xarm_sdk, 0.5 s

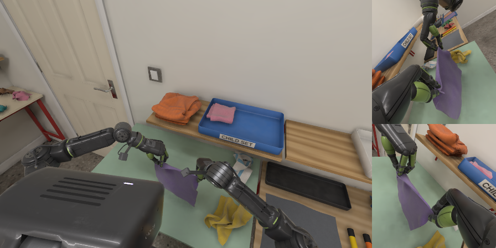R 430 -30 256, -5 16 -99, 91 42 3, 0, tips 14 37 125, 17 51 125, 4 47 125, -13 47 122, -28 49 109. L 438 151 253, 5 -13 -99, -37 92 -14, 0, tips 13 -39 125, 24 -51 126, 3 -52 126, -13 -47 122, -28 -49 109. Base. Camera 28 -136 923, 69 28 -67, 37 -93 0
right.set_servo_cartesian([430.4, -29.8, 256.3, 178.4, -9.7, 115.0])
right.set_gripper_position(0)
right.move_thumb(13.7, 36.5, 125.2)
right.move_index(17.0, 51.0, 125.5)
right.move_middle(4.0, 46.6, 125.1)
right.move_ring(-12.8, 47.3, 122.1)
right.move_little(-27.7, 48.7, 108.9)
left.set_servo_cartesian([437.6, 150.6, 252.9, -171.8, 0.1, -158.3])
left.set_gripper_position(0)
left.move_thumb(13.3, -38.9, 125.0)
left.move_index(24.3, -50.5, 125.8)
left.move_middle(3.2, -52.3, 126.0)
left.move_ring(-12.7, -47.3, 121.8)
left.move_little(-27.9, -48.8, 108.7)
base.move(0.0, 0.0, 0.0)

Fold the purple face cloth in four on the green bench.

right.set_servo_cartesian([486.3, -29.9, 217.1, 174.7, -9.9, 115.7])
right.move_thumb(17.3, 60.7, 115.7)
right.move_index(19.2, 36.5, 120.0)
right.move_middle(4.6, 41.3, 122.4)
right.move_ring(-12.7, 47.6, 122.0)
right.move_little(-27.6, 49.3, 108.9)
left.set_servo_cartesian([500.1, 151.0, 206.6, -165.8, 0.3, -158.5])
left.move_thumb(17.4, -61.5, 115.3)
left.move_index(20.1, -37.4, 120.7)
left.move_middle(4.6, -45.8, 122.7)
left.move_ring(-12.7, -47.2, 121.8)
base.move(0.0, -0.1, 0.0)
